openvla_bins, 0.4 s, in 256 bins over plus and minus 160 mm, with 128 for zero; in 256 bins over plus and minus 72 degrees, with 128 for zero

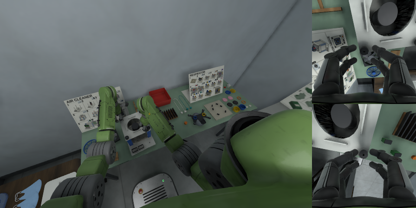R -53 155 756, 0 62 79, 77 -50 39, 26, tips 18 -21 146, 18 21 146, -18 21 146, -18 -21 146. L -269 97 802, 0 62 78, 27 75 -60, 36, tips 19 26 147, 18 -26 147, -18 -26 147, -18 25 146. Base. Head -21 52. Camera 888, 0 -62 -79

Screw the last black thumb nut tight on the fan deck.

129 135 138 128 116 112 27 128 132 127 128 124 127 128 123 127 128 132 127 130 135 137 128 111 106 46 128 123 128 128 133 128 128 132 128 128 124 128 128 128 128 128 128
